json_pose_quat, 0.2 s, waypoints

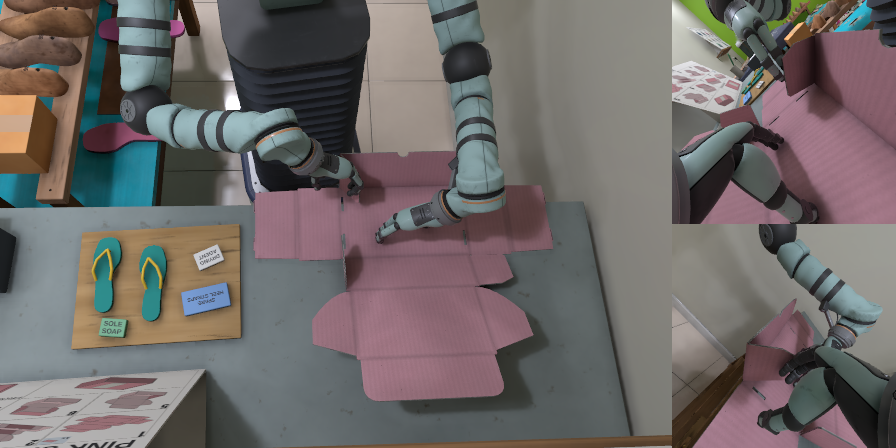R 466 9 68, 10 -2 -99, 22 97 0, 49, tips 13 8 105, 18 70 105, 3 69 106. L 557 133 13, 0 -2 -100, -7 100 -2, 81, tips 13 7 102, 18 -89 104, 3 -90 105. Base. Camera 857 -96 981, -33 10 -94, 19 98 4
{"right": {"position": [0.466, 0.009, 0.068], "rotation": [0.053, 0.113, 0.992, -0.006], "gripper": 0.049, "thumb": [0.013, 0.008, 0.105], "index": [0.018, 0.070, 0.105], "middle": [0.003, 0.069, 0.106]}, "left": {"position": [0.557, 0.133, 0.013], "rotation": [0.002, -0.033, 0.999, -0.011], "gripper": 0.081, "thumb": [0.013, 0.007, 0.102], "index": [0.018, -0.089, 0.104], "middle": [0.003, -0.090, 0.105]}, "base": [0.000, 0.000, 0.000]}

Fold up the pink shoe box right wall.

{"right": {"position": [0.469, -0.007, 0.072], "rotation": [0.102, 0.102, 0.989, -0.011], "gripper": 0.048, "thumb": [0.013, 0.008, 0.104], "index": [0.018, 0.070, 0.106]}, "left": {"position": [0.556, 0.135, 0.006], "rotation": [-0.002, -0.033, 0.999, -0.001], "thumb": [0.011, 0.006, 0.102], "index": [0.018, -0.090, 0.104], "middle": [0.004, -0.086, 0.106]}, "base": [-0.001, 0.000, 0.000]}
